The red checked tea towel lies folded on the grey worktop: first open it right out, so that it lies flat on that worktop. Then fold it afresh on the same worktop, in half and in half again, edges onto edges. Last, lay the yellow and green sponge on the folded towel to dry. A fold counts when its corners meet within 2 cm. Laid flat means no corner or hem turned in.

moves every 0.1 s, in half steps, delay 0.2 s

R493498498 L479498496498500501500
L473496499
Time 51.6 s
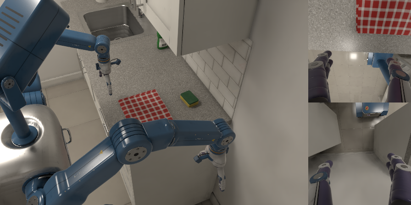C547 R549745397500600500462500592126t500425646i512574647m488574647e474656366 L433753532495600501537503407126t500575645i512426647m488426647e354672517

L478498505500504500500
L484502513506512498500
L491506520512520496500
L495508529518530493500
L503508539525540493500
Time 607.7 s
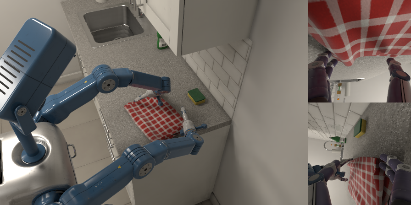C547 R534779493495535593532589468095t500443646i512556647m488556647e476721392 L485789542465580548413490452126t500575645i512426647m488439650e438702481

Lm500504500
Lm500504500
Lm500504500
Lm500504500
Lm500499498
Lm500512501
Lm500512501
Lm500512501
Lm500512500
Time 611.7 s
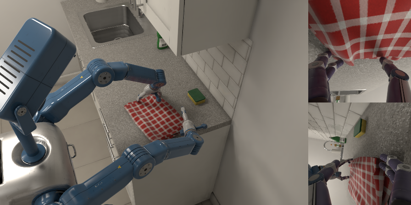C547 R534779493495535593532589468095t500443646i512556647m488556647e476721392 L485789543474590536412493454101t500557649i512426647m488451647e433697486

L491498502493502498500t500497500
L491498505486504496500t500497500
L492498506481506492500t500497500
L492498506478508492500t500497500
L489498506477510490500t500497499
L489500506478510492500t500497499
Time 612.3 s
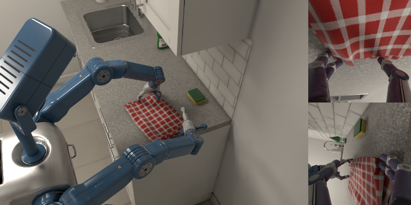C547 R534779493495535593532589468095t500443646i512556647m488556647e476721392 L485789543479594527410492458098t500553649i512426647m488451647e430697489

L490500503479508494500t500497499
L490500503482506497500t500496499
L490502500485504497500t500496499
L489502499487504497500t500495499
L489502496492502499500t500495499
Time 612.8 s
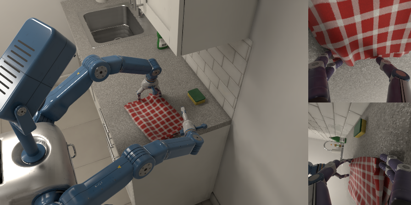C547 R534779493495536593532589468095t500443646i512556647m488556647e476721392 L484790545486598511406490467092t500548648i512426647m488451647e427699495

Lt500495499
Lt500495499
Lt500496499
Lt500496499
Lt500497499
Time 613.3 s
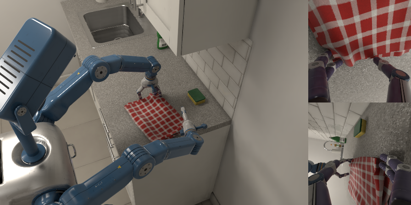C547 R534779493495535593532589468095t500443646i512556647m488556647e476721392 L485790545488599506406490468085t500540646i512426647m488451647e426700495

hold
L488504494
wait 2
L487504497501500494500t500501500
L489508499500500490500
L487510500499500486500
L490510500499502486500
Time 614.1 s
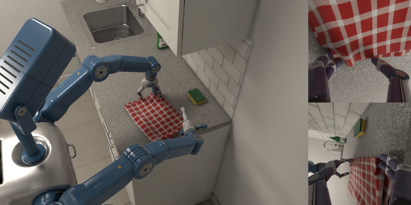C547 R534779493495535593532589468095t500443646i512556647m488556647e476721392 L484790545490599507405493469082t500537645i512426647m488451647e425698496

L490510500498502488500
L492508499499500493500
Rm500510498 L492508499499500496500
L493508501
hold
